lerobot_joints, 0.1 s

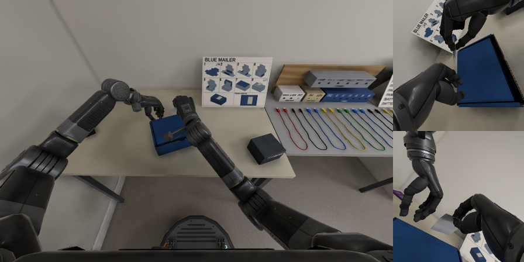R joints 28 -2 -39 95 -25 -35 36, 577 88 997, 73 29 -62, 57 23 78, 0, tips 14 40 123, 23 50 124, 6 53 125, -10 43 56, -22 41 51. L joints 57 40 -48 86 72 -69 -17, 559 192 941, 1 0 -100, -66 75 -1, 16, tips 15 -32 124, 21 -63 125, 4 -63 126, -13 -63 121, -28 -65 109. Torso joints 322. Base. Head 0 49. Camera 80 1 1410, 64 0 -76, 0 -100 0
{"right_j1.pos": 27.7, "right_j2.pos": -2.3, "right_j3.pos": -38.9, "right_j4.pos": 95.4, "right_j5.pos": -24.5, "right_j6.pos": -35.4, "right_j7.pos": 35.6, "right_grip.pos": 0, "right_thumb_x.pos": 14.3, "right_thumb_y.pos": 40.0, "right_thumb_z.pos": 123.3, "right_index_x.pos": 23.1, "right_index_y.pos": 50.5, "right_index_z.pos": 124.0, "right_middle_x.pos": 5.9, "right_middle_y.pos": 52.9, "right_middle_z.pos": 124.8, "right_ring_x.pos": -10.4, "right_ring_y.pos": 43.0, "right_ring_z.pos": 55.8, "right_little_x.pos": -22.0, "right_little_y.pos": 41.4, "right_little_z.pos": 51.1, "left_j1.pos": 57.4, "left_j2.pos": 40.1, "left_j3.pos": -48.1, "left_j4.pos": 85.6, "left_j5.pos": 72.5, "left_j6.pos": -68.6, "left_j7.pos": -16.7, "left_grip.pos": 17, "left_thumb_x.pos": 15.3, "left_thumb_y.pos": -31.6, "left_thumb_z.pos": 124.4, "left_index_x.pos": 21.1, "left_index_y.pos": -62.6, "left_index_z.pos": 125.4, "left_middle_x.pos": 4.2, "left_middle_y.pos": -62.7, "left_middle_z.pos": 125.5, "left_ring_x.pos": -12.6, "left_ring_y.pos": -62.5, "left_ring_z.pos": 121.3, "left_little_x.pos": -27.8, "left_little_y.pos": -65.1, "left_little_z.pos": 109.3, "t1.pos": 322.4, "forward.pos": 0.0, "left.pos": 0.0, "turn_left.pos": 0.0, "pan.pos": -0.1, "tilt.pos": 48.6}

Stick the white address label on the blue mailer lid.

{"right_j1.pos": 27.7, "right_j2.pos": -2.3, "right_j3.pos": -38.8, "right_j4.pos": 95.4, "right_j5.pos": -24.5, "right_j6.pos": -35.3, "right_j7.pos": 35.6, "right_grip.pos": 0, "right_thumb_x.pos": 15.3, "right_thumb_y.pos": 48.0, "right_thumb_z.pos": 120.5, "right_index_x.pos": 22.3, "right_index_y.pos": 46.9, "right_index_z.pos": 122.9, "right_middle_x.pos": 6.5, "right_middle_y.pos": 50.3, "right_middle_z.pos": 123.5, "right_ring_x.pos": -10.2, "right_ring_y.pos": 42.5, "right_ring_z.pos": 55.9, "right_little_x.pos": -21.5, "right_little_y.pos": 41.3, "right_little_z.pos": 51.1, "left_j1.pos": 57.4, "left_j2.pos": 40.1, "left_j3.pos": -48.1, "left_j4.pos": 85.5, "left_j5.pos": 72.6, "left_j6.pos": -68.6, "left_j7.pos": -16.8, "left_grip.pos": 17, "left_thumb_x.pos": 15.2, "left_thumb_y.pos": -31.6, "left_thumb_z.pos": 124.4, "left_index_x.pos": 21.0, "left_index_y.pos": -62.3, "left_index_z.pos": 124.7, "left_middle_x.pos": 4.2, "left_middle_y.pos": -62.6, "left_middle_z.pos": 125.5, "left_ring_x.pos": -12.7, "left_ring_y.pos": -63.0, "left_ring_z.pos": 121.1, "left_little_x.pos": -27.7, "left_little_y.pos": -65.0, "left_little_z.pos": 109.3, "t1.pos": 322.4, "forward.pos": -0.1, "left.pos": -0.1, "turn_left.pos": 0.0, "pan.pos": 0.0, "tilt.pos": 48.6}
